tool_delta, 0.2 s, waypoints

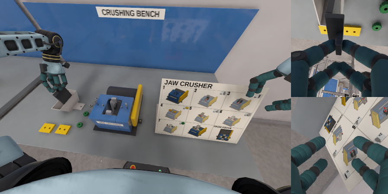R 355 232 173, 1 100 0, -42 0 91, 36, tips 19 -26 131, 19 26 131, -19 26 131, -19 -26 131. L -453 363 327, -22 83 -51, 97 14 -19, 1, tips 18 8 130, 19 -9 131, -19 -4 130, -19 4 130. Camera 546, 0 80 61, 100 0 0

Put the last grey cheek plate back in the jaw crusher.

R500500500500500500501t500500501i500500500m500500500r500501500 L496499493500500500499t500470479i500544460m500539463r500460462
